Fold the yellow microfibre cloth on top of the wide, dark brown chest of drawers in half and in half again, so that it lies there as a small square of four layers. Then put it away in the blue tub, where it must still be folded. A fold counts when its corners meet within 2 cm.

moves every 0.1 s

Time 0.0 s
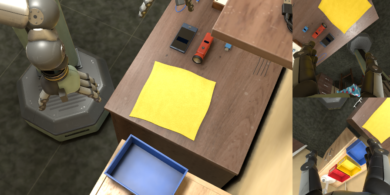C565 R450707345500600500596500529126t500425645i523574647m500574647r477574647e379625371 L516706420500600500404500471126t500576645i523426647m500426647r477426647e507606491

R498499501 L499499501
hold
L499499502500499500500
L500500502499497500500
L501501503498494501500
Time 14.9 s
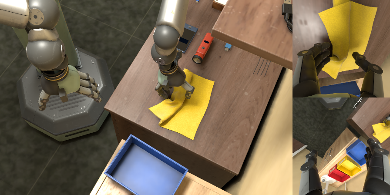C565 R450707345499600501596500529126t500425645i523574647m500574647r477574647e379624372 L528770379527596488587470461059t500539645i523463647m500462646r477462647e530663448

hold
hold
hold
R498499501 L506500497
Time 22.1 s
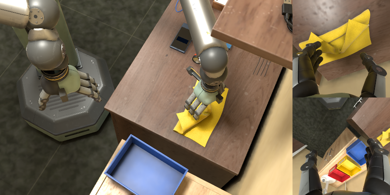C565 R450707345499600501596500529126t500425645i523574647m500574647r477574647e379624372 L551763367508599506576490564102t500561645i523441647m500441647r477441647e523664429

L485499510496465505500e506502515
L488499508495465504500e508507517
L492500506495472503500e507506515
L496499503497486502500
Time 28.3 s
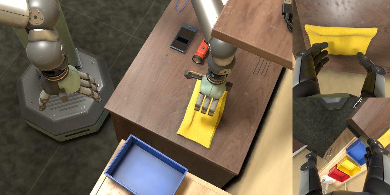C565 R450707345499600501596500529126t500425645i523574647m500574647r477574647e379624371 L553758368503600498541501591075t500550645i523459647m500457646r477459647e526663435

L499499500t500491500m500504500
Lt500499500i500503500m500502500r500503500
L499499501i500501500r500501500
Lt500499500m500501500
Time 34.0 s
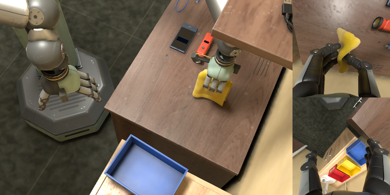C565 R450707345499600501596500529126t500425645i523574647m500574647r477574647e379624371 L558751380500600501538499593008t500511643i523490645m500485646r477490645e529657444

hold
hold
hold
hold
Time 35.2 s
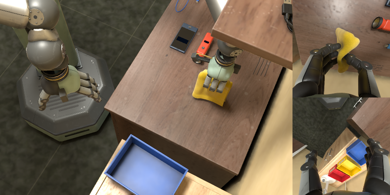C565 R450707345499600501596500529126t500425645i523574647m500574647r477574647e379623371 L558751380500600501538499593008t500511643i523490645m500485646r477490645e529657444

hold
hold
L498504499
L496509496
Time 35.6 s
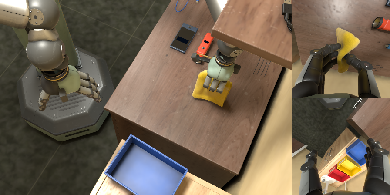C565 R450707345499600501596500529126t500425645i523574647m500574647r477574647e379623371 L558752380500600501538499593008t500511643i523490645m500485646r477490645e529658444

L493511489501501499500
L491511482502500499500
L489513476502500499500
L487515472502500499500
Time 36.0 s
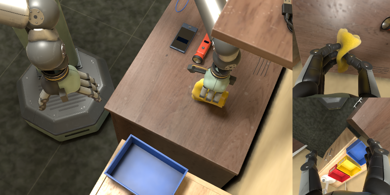C565 R450707345499600500596500529126t500425645i523574647m500574647r477574647e379623371 L555758372501600503538497592008t500511643i523490645m500485646r477490645e525660434

L486518471502500499500
L486520471502500499500
L487521473502500498500
L488520475502500498500m500507498
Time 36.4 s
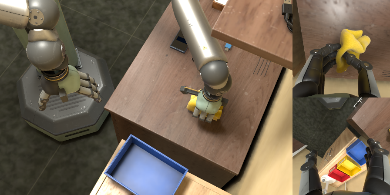C565 R450707345499600501596500529126t500425645i523574647m500574647r477574647e379623371 L550767359502600507538493592008t500511643i523490645m500485646r477490645e514668416

L489517479
L490512483e462526468
L493507490
L495502496t500494498
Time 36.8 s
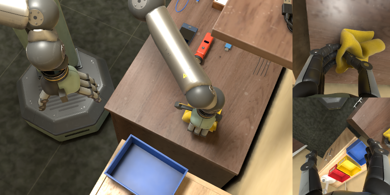C565 R450707345499600501596500529126t500425645i523574647m500574647r477574647e379624371 L547773351503600508538492592008t500511643i523490645m500485646r477490645e499678402

L497500499t500502500i500494501m500499500r500494501
L497499500t500519502i500481502m500484501r500481502
L495498499500500500500t500528502i500474502m500475500r500477502
L495497498t500530501m500478500r500476501
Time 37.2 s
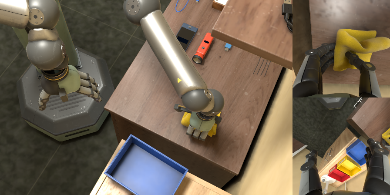C565 R450707345499600500596500529126t500425645i523574647m500574647r477574647e379624371 L546774349503600508538492592033t500524645i523475647m500473647r477475647e496679400

L495497498t500526500i500484500m500486500r500484500
L496496498t500520498m500494499
L496495498t500506499
L495493498499500500500t500498500
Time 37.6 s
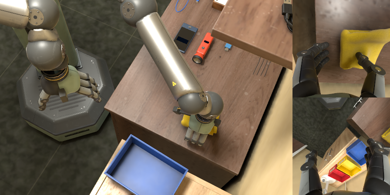C565 R450707345499600501596500529126t500425645i523574647m500574647r477574647e379624371 L545773347503600508538492592071t500549644i523460647m500459647r477460647e495679399

L495490498498500500500m500499500r500499500
L496487499498500501500t500496501
L497484502498500501500
L499482508e514484508
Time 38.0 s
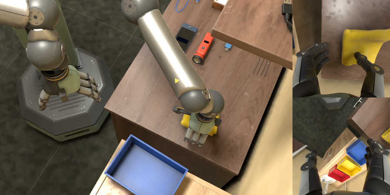C565 R450707345499600501596500529126t500425645i523574647m500574647r477574647e379624371 L544769345502600505538494592068t500544645i523459647m500459646r477459647e496676399

L502482515498500501500e532476523
L505483522497500501500
L508487528
L507492528498500501500
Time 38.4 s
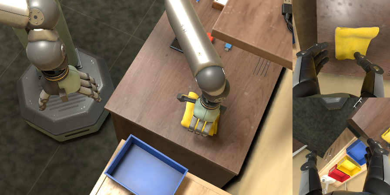C565 R450707345499600500596500529126t500425645i523574647m500574647r477574647e379624371 L548762353501600502538498592067t500543645i523459647m500459646r477459647e513666414

L502496517
L498499506
hold
hold
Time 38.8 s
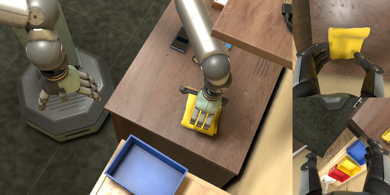C565 R450707345499600501596500529126t500425645i523574647m500574647r477574647e379624371 L549761357500600501538499593067t500543645i523459647m500459646r477459647e517665420

hold
hold
L499498503
L499499503
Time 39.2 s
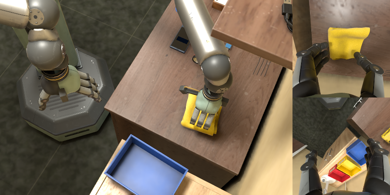C565 R450707345499600501596500529126t500425645i523574647m500574647r477574647e379624371 L549762357500600501538499593067t500543645i523459647m500459646r477459647e518665420

hold
L498499502
hold
hold
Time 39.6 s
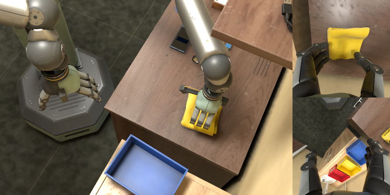C565 R450707345499600501596500529126t500425645i523574647m500574647r477574647e379624371 L549762358500600501538499593067t500543645i523459647m500459646r477459647e518665421

L499503503
L500513508500498500500
L500522511500497500500
L500524511500497500500
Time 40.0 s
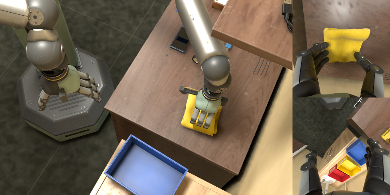C565 R450707345499600501596500529126t500425645i523574647m500574647r477574647e379624371 L549766360500600501536499593067t500543645i523459647m500459646r477459647e519668422

L499521508500497500500
L499514505
L498508502
L498504502
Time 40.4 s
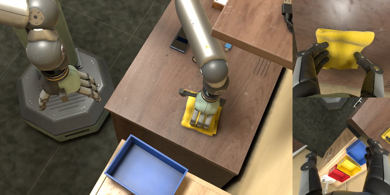C565 R450707345499600501596500529126t500425645i523574647m500574647r477574647e379624371 L550774362500600501533499594067t500543645i523459647m500459646r477459647e518671422

hold
Li500499500
hold
hold
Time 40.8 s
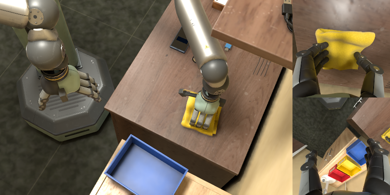C565 R450707345499600500596500529126t500425645i523574647m500574647r477574647e379624371 L550775362500600501533500594067t500543645i523459647m500459646r477459647e519672423

Lt500497500i500503500m500503500r500503500
L498501502i500501500m500501500r500501500
Lt500492499i500504500m500504500r500504500
L499502502t500487498i500507499m500507499r500507499
Lt500486498i500508499m500508499r500508499
Lt500488498i500509499m500509499r500509499
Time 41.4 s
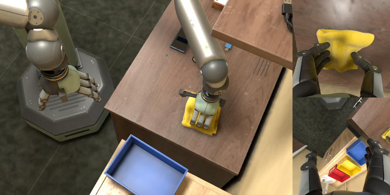C565 R450707345499600501596500529126t500425645i523574647m500574647r477574647e379624371 L550775362500600500533500594052t500533644i523464646m500464646r477464646e518672422

L498501503t500490499i500509500m500509500r500509500
Lt500491499i500509500m500509500r500509500
Lt500492499i500508500m500508500r500508500
Lt500492499i500508500m500508500r500508500
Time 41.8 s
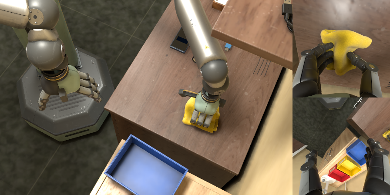C565 R450707345499600501596500529126t500425645i523574647m500574647r477574647e379624371 L550775362500600500533500594033t500523643i523473646m500472645r477472646e518672423

L498502503t500493498i500507499m500507499r500507499
Lt500493498i500507499m500507499r500507499
Lt500494499i500506499m500506499r500506499
L499501503m500505500r500505500
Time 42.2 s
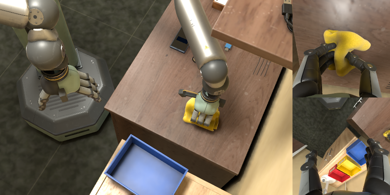C565 R450707345499600501596500529126t500425645i523574647m500574647r477574647e379624371 L550775362500600500533500594022t500518642i523479645m500478645r477479645e518672423

Lt500494499i500504500m500505500r500505500
Li500504500m500506500
Lt500494498i500505499r500505499
Lt500493498i500505499m500506499
L498502502r500505499
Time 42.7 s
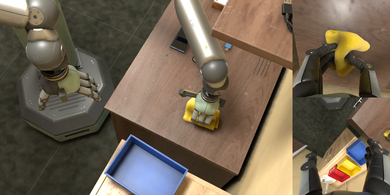C565 R450707345499600501596500529126t500425645i523574647m500574647r477574647e379624371 L550775362500600500533500594019t500517642i523482645m500480646r477482645e518672423

Lm500506499
Li500504500
Lt500493498
Li500504499m500506499r500504500
hold
Lt500492498i500504499
Lm500506499r500505499
L499501503i500504499
L499496503500500499500t500492497i500505499m500507499
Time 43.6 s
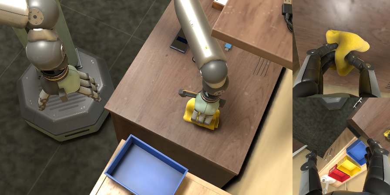C565 R450707345499600501596500529126t500425645i523574647m500574647r477574647e379624371 L550775362500600500533500594018t500516643i523483645m500481646r477483646e518672422

L498488503500499499500t500491497r500505499
L498474502499492499500m500507498
L497462501498486500500m500507498
L493456497498483500500t500491497i500505499m500508498r500504499
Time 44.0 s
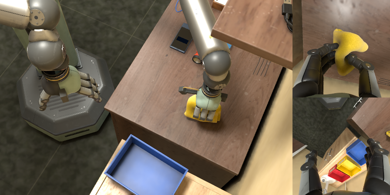C565 R450707345499600501596501529126t500425645i523574647m500574647r477574647e379624371 L550768362501600499526501597017t500516643i523485646m500482646r477485646e522667428

L488458491498482500500e501480501
L481466484499483500500t500491497r500505499e495479490
L476474477499483500500e491483483
L472482473498482500500t500490497e489491481
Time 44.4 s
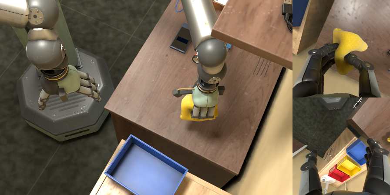C565 R450707345499600501596500529126t500425645i523574647m500574647r477574647e379623371 L543751355502600496497505600016t500516644i523486646m500482647r477485646e522658427

L471488472498482500500m500508498e487494479
L470491471498482501500t500490496r500505498e484496475
L471493470498482501500t500490496i500505498m500509497e483500474
L470496470497482501500e482502475
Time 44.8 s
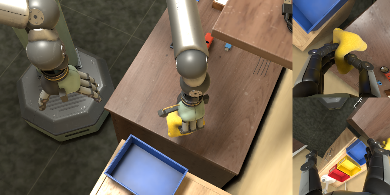C565 R450707345499600500596500529126t500425645i523574647m500574647r477574647e379623371 L530747341503600493470508595016t500515644i523486646m500482647r477486646e516656418

L470499471497483500500
L470498470497483500500i500504499
L470500470498482501500
L470501470497482501500
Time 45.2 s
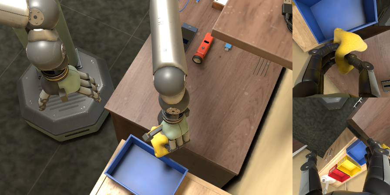C565 R450707345499600500596500529126t500425645i523574647m500574647r477574647e379623371 L518747328504599490446511583016t500515644i523487646m500482647r477486646e507658407

L470502470497483501500
L470503470497483502500
L471504472497482502500
L477507478497482501500
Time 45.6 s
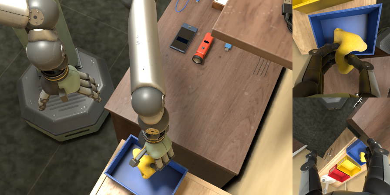C565 R450707345499600501596500529126t500425645i523574647m500574647r477574647e379623371 L505749314505599486426513566015t500515644i523487646m500482647r477486646e494662396

L483507484497484501500
L491504493497490501500
L496500500
hold
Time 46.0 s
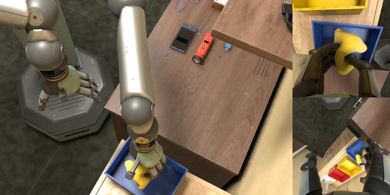C565 R449707345499600501596500529126t500425645i523574647m500574647r477574647e379623371 L501751309506599484416514553015t500515644i523487646m500482647r477486646e489665394

hold
hold
hold
L498498501
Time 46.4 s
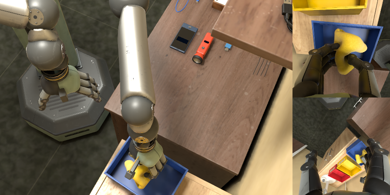C565 R450707345499600501596500529126t500425645i523574647m500574647r477574647e379623371 L501751309506598483416514553015t500515644i523487646m500482647r477486646e489665394

L498498501
hold
L498499502
hold
hold
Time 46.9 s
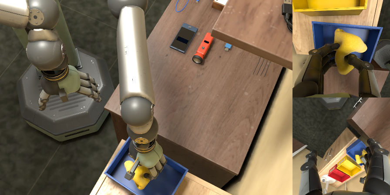C565 R450707345499600501596500529126t500425645i523574647m500574647r477574647e379623371 L501751309506598483416514553015t500515644i523487646m500482647r477486646e488665393

L496506502501499500500
L494516502
L494530502501500500500
L496541502501500500500e468528488
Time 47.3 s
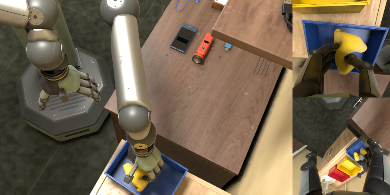C565 R450707345499600500596500529126t500425645i523574647m500574647r477574647e379623371 L500758309505599485416513553015t500515644i523487646m500482647r477486646e483669391

L498541503e462532488
L499532503
L498521504
L498512504
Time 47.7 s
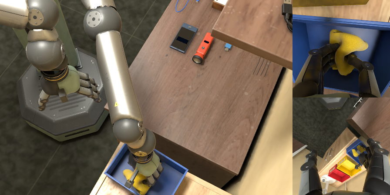C565 R449707345499600501596500529126t500425645i523574647m500574647r477574647e379624371 L499774308505599485416512554015t500515644i523487646m500482647r477486645e472680388

L498506504r500505499
L498505505
hold
hold
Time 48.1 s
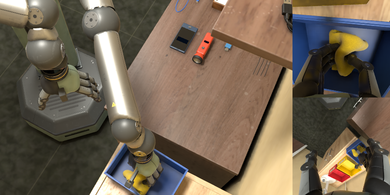C565 R449707345499600500596500529126t500425645i523574647m500574647r477574647e379624371 L499774308506599485416513553015t500515644i523487646m500482647r477487645e471681388

hold
hold
L499503505500500501500
L499503504500500502500t500494498i500502499m500506498r500502499
L499502504500500502500t500502500i500496500m500500499r500496500
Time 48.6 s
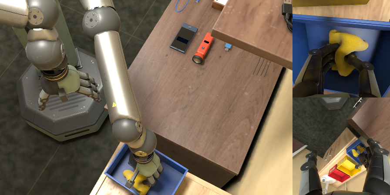C565 R449707345499600500596500529126t500425645i523574647m500574647r477574647e379624371 L499774308504599485416512554016t500515644i523487646m500482647r477487645e471681388

L498501505499500502500t500504501i500495501m500499500r500495501
L498501505499500503500t500508501i500492501m500497500r500492501
L499501504i500495501m500499500r500494502
L499501504499500502500t500509501i500492500m500496500r500491501
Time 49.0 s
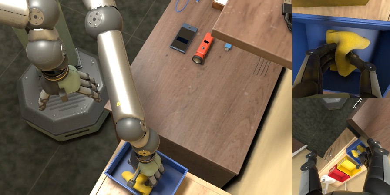C565 R450707345499600501596500529126t500425645i523574647m500574647r477574647e379624371 L500774308501599484416510554025t500522644i523479647m500479647r477481646e472681388

L498501504499500502500i500495500m500498500r500492502
Lt500509501i500492500m500494500r500489501
Lt500512501i500494500m500491500r500486501
Lt500515500i500492500m500487499r500482500
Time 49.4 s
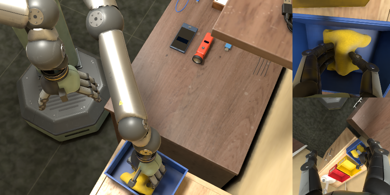C565 R450707345499600500596500529126t500425645i523574647m500574647r477574647e379624371 L499774308500599483416509554042t500531645i523472647m500471647r477471646e473681388

Lt500518499i500491500m500485499r500480500
Lt500519499i500490500m500483499r500480499
L498501505t500516498m500486499r500484499
Lt500511499
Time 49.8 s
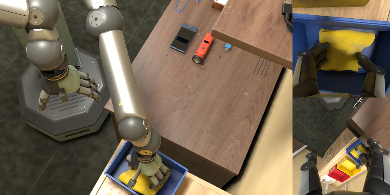C565 R450707345499600501596500529126t500425645i523574647m500574647r477574647e379624371 L499774308500599483416509554076t500548644i523462647m500454645r477453645e473681388

Lt500504500i500501500m500497500r500495500
Lt500490501i500505500m500506501r500506501
Lt500482500i500508499m500511501r500511501
Lt500481499i500508499m500511500r500512501
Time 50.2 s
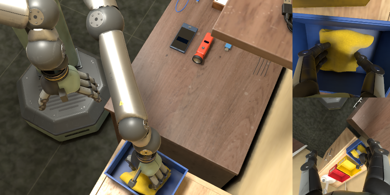C565 R450707345499600501596500529126t500425645i523574647m500574647r477574647e379624371 L500774308500599483416509554064t500540644i523466646m500459646r477456646e473681388

Lt500487499m500508500
Lt500496500i500499500m500502500r500504500
Lt500507502i500492501m500496501r500498501
Lt500513502i500487501m500493501r500496501
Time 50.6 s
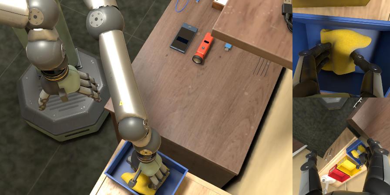C565 R450707345499600501596500529126t500425645i523574647m500574647r477574647e379624371 L500774308500599483416509554058t500536645i523465646m500461646r477460646e473681388

Lt500512501r500495501
Lm500495500
Lm500496500r500496500
hold
Lt500502500i500498500m500497500r500496500
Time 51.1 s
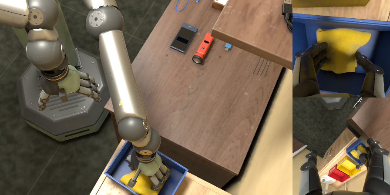C565 R450707345499600501596500529126t500425645i523574647m500574647r477574647e379624371 L499774308500599483416509554073t500545645i523457647m500455647r477456646e473681388

Lt500505500i500495500m500493500r500492500
Li500495500r500492500
Lm500494499r500493500
hold
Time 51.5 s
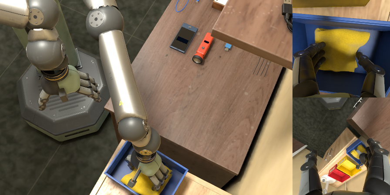C565 R450707345499600501596500529126t500425645i523574647m500574647r477574647e379624371 L499774308500599483416509554084t500550645i523452647m500448646r477448646e473681388

hold
Lm500499500r500499500
L498498505m500501500
L498495505r500501501
L498492505m500502501
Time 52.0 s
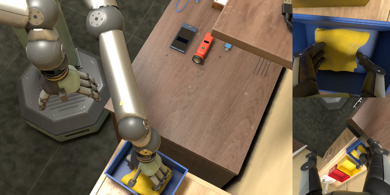C565 R450707345499600501596500529126t500425645i523574647m500574647r477574647e379624371 L499774308500599483416509554084t500550645i523452647m500448646r477448646e473681388

L498487505e514490503
L497477504t500497500i500502500m500503501r500502500e524481506
L498467504t500492500i500504500m500505500r500505500
L497458505t500488500i500506500m500507500r500506500
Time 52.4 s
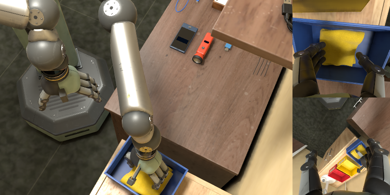C565 R450707345499600501596500529126t500425645i523574647m500574647r477574647e379624371 L500765308500599483416509553079t500548645i523453647m500451647r477450647e483673391

L497453505t500503500i500498500m500500499r500501500
L500454508500501500500m500498500
L504459513
L511465521
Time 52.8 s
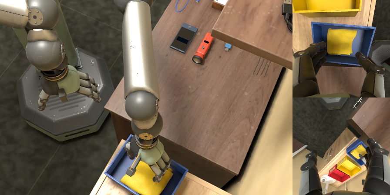C565 R449707345499600501596500529126t500425645i523574647m500574647r477574647e379624371 L500748310500599483416509554078t500548645i523452647m500452647r477452647e494662396

L516472527
L519478532e531486527
L518482532e527485527
L515487528e520489522
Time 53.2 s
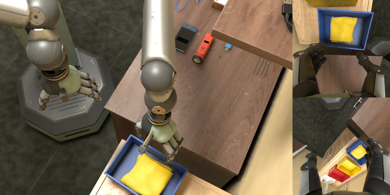C565 R450707345499600501596500529126t500425645i523574647m500574647r477574647e379624371 L509736323500598483416509554081t500550645i523451647m500451647r477451647e508655409

L511492521e513493516
L506496512
hold
hold
